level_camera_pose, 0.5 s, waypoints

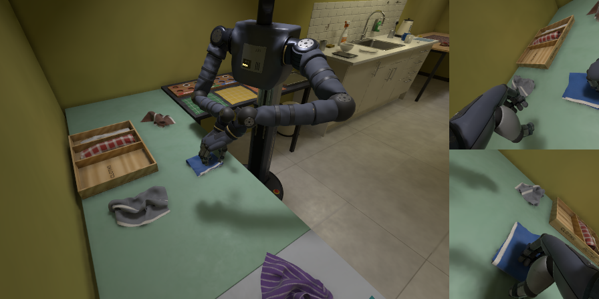R -49 706 855, 4 100 3, -82 5 -57, 43, tips 15 -2 124, 21 56 126, 4 55 125, -13 56 122, -30 78 111. L -34 550 649, -7 100 -4, 100 8 5, 34, tips 15 -22 124, 21 -71 125, 4 -71 125, -13 -72 122, -28 -73 109. Base. Camera 732, 1 61 79, 100 -2 0
R488677464504600503418505443043t500500500i500500500m500500500r500500500l500500500 L492638412493600496600508505034t500500500i500500500m500500500r500500500l500500500 B500500500

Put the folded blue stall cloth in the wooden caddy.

R488678464505600503418506443043t500501500l501498500
